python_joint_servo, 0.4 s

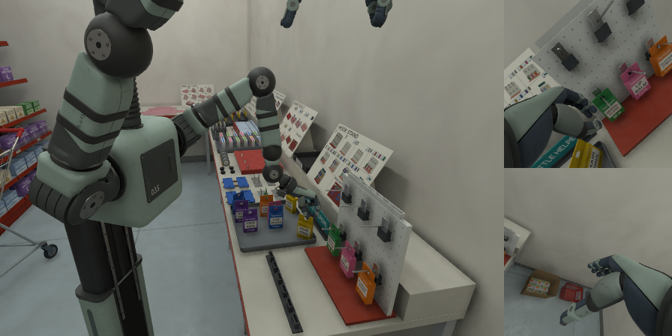R joints 155 -2 0 25 29 -93 -27, 526 -213 1554, 0 0 -100, 100 0 0, 81, tips 13 -10 103, 18 89 104, 3 89 105, -11 90 102. L joints 129 20 -9 125 -6 47 1, 492 305 988, 26 -12 -96, -90 -40 -20, 13, tips 12 -26 105, 20 -51 105, 6 -52 105, -8 -34 53. Torso joints 841. Base. Camera 545 -596 1523, -26 89 -38, 96 28 0
right.servo_j([2.697, -0.042, -0.007, 0.434, 0.501, -1.623, -0.467])
right.gripper.move(0.081)
right.move_thumb(0.013, -0.010, 0.103)
right.move_index(0.018, 0.089, 0.104)
right.move_middle(0.003, 0.089, 0.105)
right.move_ring(-0.011, 0.090, 0.102)
left.servo_j([2.256, 0.342, -0.158, 2.177, -0.109, 0.820, 0.019])
left.gripper.move(0.013)
left.move_thumb(0.012, -0.026, 0.105)
left.move_index(0.020, -0.051, 0.105)
left.move_middle(0.006, -0.052, 0.105)
left.move_ring(-0.008, -0.034, 0.053)
torso.move(0.841)
base.move(0.000, 0.000, 0.000)

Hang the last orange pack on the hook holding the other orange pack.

right.servo_j([2.695, -0.041, -0.006, 0.433, 0.500, -1.622, -0.466])
left.servo_j([2.335, 0.660, -0.574, 2.199, -0.820, 0.465, -0.902])
left.gripper.move(0.012)
left.move_thumb(0.013, -0.027, 0.105)
left.move_index(0.020, -0.052, 0.105)
left.move_ring(-0.008, -0.034, 0.056)
